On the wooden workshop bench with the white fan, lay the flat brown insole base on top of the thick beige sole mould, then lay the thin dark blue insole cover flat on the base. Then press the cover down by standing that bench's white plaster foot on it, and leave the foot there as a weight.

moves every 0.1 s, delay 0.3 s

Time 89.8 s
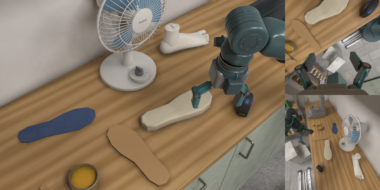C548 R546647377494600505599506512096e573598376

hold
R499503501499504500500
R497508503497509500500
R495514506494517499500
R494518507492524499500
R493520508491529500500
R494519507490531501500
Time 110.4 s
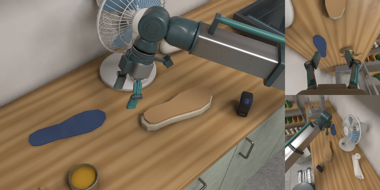C548 R494663399466593483547501411071e536615403

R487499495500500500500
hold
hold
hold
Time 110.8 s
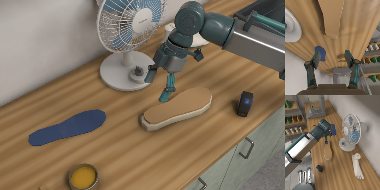C548 R513664407466592482548501412071e554617409

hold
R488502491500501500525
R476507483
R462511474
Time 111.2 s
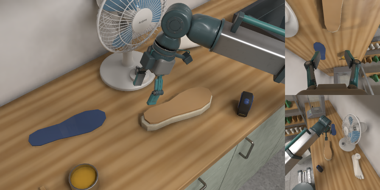C548 R502663402466593483547501412071e544616405

R450513471500501500500
R440516473
R435517479500502500500
R432519489
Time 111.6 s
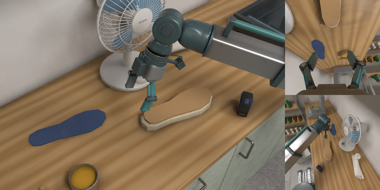C548 R493665396466593483547501412096e535618399

R431518499500502500500
R432519511
R434519521499502500500
R439522529
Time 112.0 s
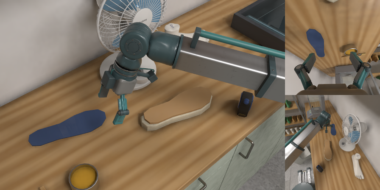C548 R472671391466593484545501411096e515622395

R444525531
R457528524500501501500
R471527512
R486521503
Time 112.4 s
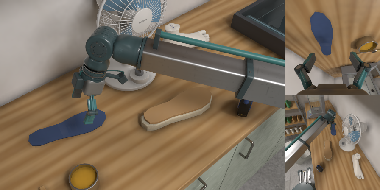C548 R452678398467593483544500410096e495628402

R494512500
hold
hold
hold
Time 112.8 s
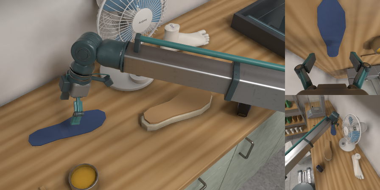C548 R445685401466593484543500410096e489634405

R497511499
R494522497
R490535495500501499500
R488542494
R489536494
